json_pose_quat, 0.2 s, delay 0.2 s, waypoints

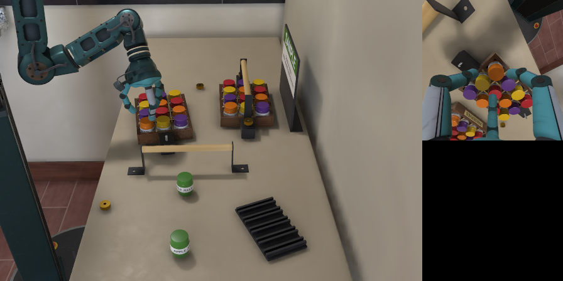R 287 -88 946, 1 1 -100, -1 100 1, 60, tips 0 -39 152, 33 19 152, -33 19 152. Base. Camera -4 -1166 1632, 34 74 -59, 91 -42 -1
{"arm": {"position": [0.287, -0.088, 0.946], "rotation": [0.006, -0.006, 1.000, 0.006], "gripper": 0.060, "thumb": [0.000, -0.039, 0.152], "index": [0.033, 0.019, 0.152], "middle": [-0.033, 0.019, 0.152]}, "base": [0.000, 0.000, 0.000]}

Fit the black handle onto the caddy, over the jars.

{"arm": {"position": [0.314, -0.173, 0.963], "rotation": [0.001, 0.097, 0.995, 0.002], "gripper": 0.065, "thumb": [0.000, -0.041, 0.152], "index": [0.035, 0.020, 0.152], "middle": [-0.035, 0.020, 0.152]}}
